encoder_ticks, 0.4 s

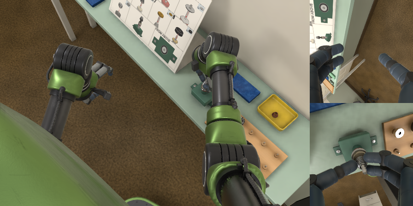R joints -24 24 61 19 -62 139, 578 24 963, -9 -15 -98, -49 -85 17, 10, tips 0 -14 129, 12 12 131, -12 13 130. L joints 12 -20 124 -8 -108 -17, 393 298 1046, 57 7 -82, -82 10 -56, 60, tips 0 39 146, 12 -38 146, -12 -38 146. Torso joints 845. Base. Camera 71 -118 1867, 36 26 -89, 48 -88 -6
1771,2327,2740,2267,1348,3628,10,0,-14,129,12,12,131,-12,13,130,2189,1821,3462,1952,819,1857,60,0,39,146,12,-38,146,-12,-38,146,845,0,0,2048

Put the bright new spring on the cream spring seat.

1769,2328,2724,2270,1363,3623,0,0,-11,128,12,8,128,-12,12,129,2190,1821,3463,1952,819,1857,60,0,40,146,12,-39,147,-12,-39,147,845,0,0,2048
